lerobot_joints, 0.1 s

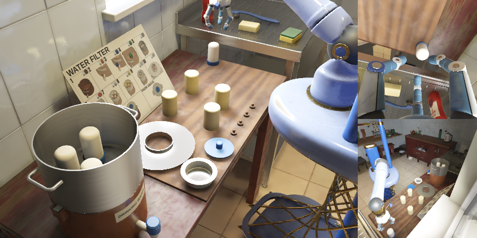R joints 2 58 -34 55 29 74 -31, 645 -178 205, 0 0 -100, 100 0 0, 54, tips 0 -35 147, 30 17 147, -30 18 146. Torso joints 584. Base. Camera -201 963 805, 54 -57 -62, -73 -68 -1
{"j1.pos": 1.8, "j2.pos": 58.3, "j3.pos": -34.2, "j4.pos": 55.1, "j5.pos": 29.5, "j6.pos": 74.0, "j7.pos": -30.6, "grip.pos": 38, "thumb_x.pos": 0.0, "thumb_y.pos": -35.0, "thumb_z.pos": 146.6, "index_x.pos": 30.3, "index_y.pos": 17.4, "index_z.pos": 146.6, "middle_x.pos": -30.1, "middle_y.pos": 17.7, "middle_z.pos": 146.4, "t1.pos": 584.3, "forward.pos": 0.0, "left.pos": 0.0, "turn_left.pos": 0.0}

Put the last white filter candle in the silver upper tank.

{"j1.pos": 2.3, "j2.pos": 59.9, "j3.pos": -33.7, "j4.pos": 54.2, "j5.pos": 29.8, "j6.pos": 73.2, "j7.pos": -30.4, "grip.pos": 45, "thumb_x.pos": 0.0, "thumb_y.pos": -40.1, "thumb_z.pos": 146.6, "index_x.pos": 34.8, "index_y.pos": 20.0, "index_z.pos": 146.6, "middle_x.pos": -34.5, "middle_y.pos": 19.6, "middle_z.pos": 146.4, "t1.pos": 584.3, "forward.pos": 0.0, "left.pos": -0.1, "turn_left.pos": 0.0}
